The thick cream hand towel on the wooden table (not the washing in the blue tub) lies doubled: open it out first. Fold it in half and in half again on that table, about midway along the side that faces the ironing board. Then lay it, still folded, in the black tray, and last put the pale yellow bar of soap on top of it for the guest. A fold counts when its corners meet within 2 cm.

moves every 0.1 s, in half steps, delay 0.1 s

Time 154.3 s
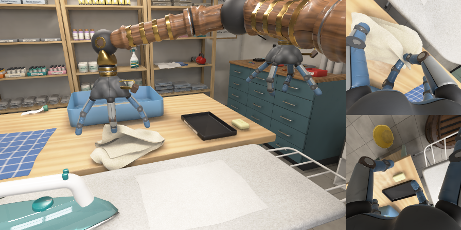C521 R608561480500600500422500438075t500453679i646500657m500547679r354500657e711490461 L448578434501600493525493403000t500511677i616500677m500491674r384500677e548489420

L506414508508492501500e507456492
L510412513510494503500e512456493
L516412515511496504500e522454493
L526410518512498506500e534450492
L534406522515500506500e545462496
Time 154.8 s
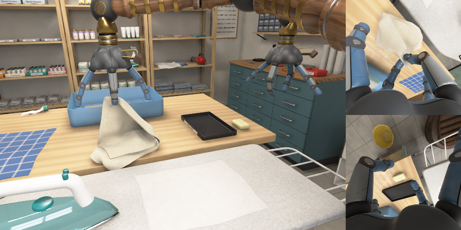C521 R608561480500600500422500438075t500453679i646500657m500547679r354500657e711490461 L450554438499600502531502405000t500511677i616500677m500491674r384500677e554474418

L537404522516500508500e551484504
L538406524516500508500e553498507
L537406525516500508500e546504508
L535406526516500508500e542504506
L538408524516500508500e544490499
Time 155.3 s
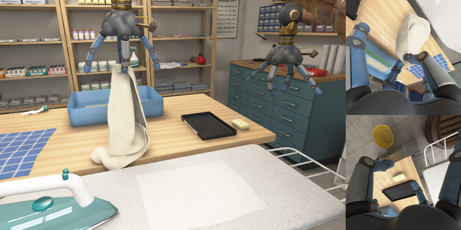C521 R608561480500600500422500438075t500453679i646500657m500547679r354500657e711490461 L459527445491598517531519407000t500511677i616500677m499491675r384500677e569467418

L541412524516500508500e543498500
L549418525517500510500e548500501
L556428528517500510500
L559432525516500508500
L559434525516500508500e557494492
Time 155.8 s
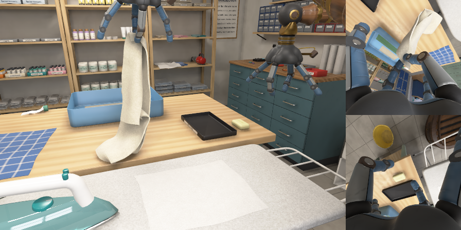C521 R608560480500600500422500438075t500453679i646500657m500547679r354500657e711490461 L471504454482593533528537411001t500511677i616500677m499491675r384500677e585465417

L557436525516500508500e547514499
L551444521515502506500e540514500
L539456518511502504500e534502495
L528468511510500503500e525496493
L515482504
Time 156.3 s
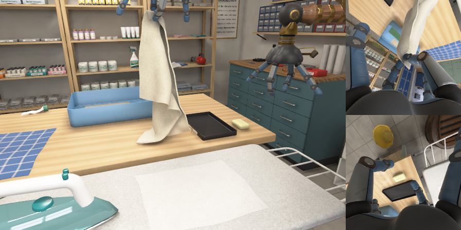C521 R608561480500600500422500438075t500453679i646500657m500547679r354500657e711490461 L486488461475586545525550417001t500511677i616500677m499491675r384500677e599464415

hold
hold
hold
hold
L499498496
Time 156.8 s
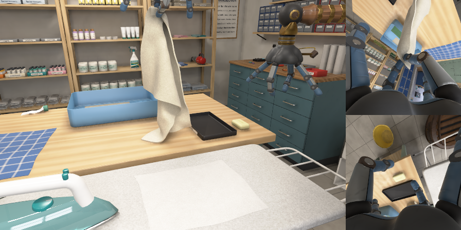C521 R608561480500600500422500438075t500453679i646500657m500547679r354500657e711490461 L488486462475585547525552418001t500511677i616500677m499491675r384500677e602464415

L498498494
hold
L498500497
hold
hold
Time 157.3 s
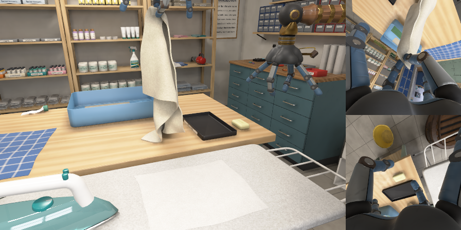C521 R608561480500600500422500438075t500453679i646500657m500547679r354500657e711490461 L488486462475585547525552418001t500511677i616500677m499491675r384500677e601464415

hold
hold
hold
hold
hold
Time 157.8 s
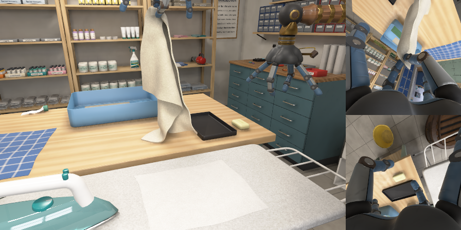C521 R608561480500600500422500438075t500453679i646500657m500547679r354500657e711490461 L488486462475585547525552418001t500511677i616500677m499491675r384500677e601464415

hold
hold
hold
hold
hold
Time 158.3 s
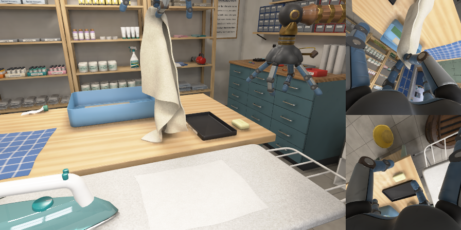C521 R608561480500600500422500438075t500453679i646500657m500547679r354500657e711490461 L488486462475585547525552418001t500511677i616500677m499491675r384500677e601464415

hold
hold
hold
hold
hold
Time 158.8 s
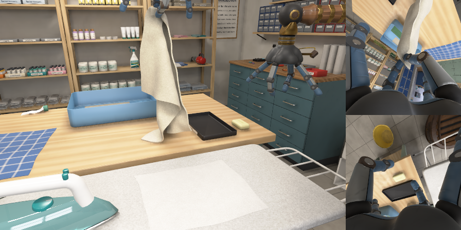C521 R608561480500600500422500438075t500453679i646500657m500547679r354500657e711490461 L488486462475585547525552418001t500511677i616500677m499491675r384500677e601464415

hold
hold
hold
hold
hold
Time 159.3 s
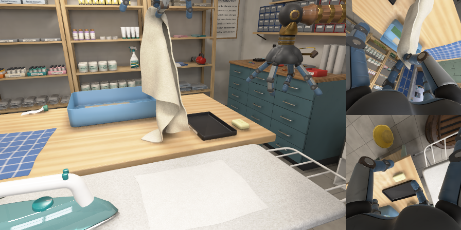C521 R608561480500600500422500438075t500453679i646500657m500547679r354500657e711490461 L488486462475585547525552418001t500511677i616500677m499491675r384500677e601464415

hold
hold
hold
hold
hold
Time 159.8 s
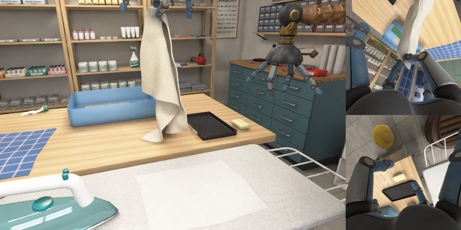C521 R608561480500600500422500438075t500453679i646500657m500547679r354500657e711490461 L488486462475585547525552418001t500511677i616500677m499491675r384500677e601464415

L482510489497500500500
L461522479495500496500
L442534474494500495500e441506512
R495498496t500503500m500497500 L431542469491500494500e431506512
R480500490500492500500t500505500m500495500 L428546464488500494500e424512512
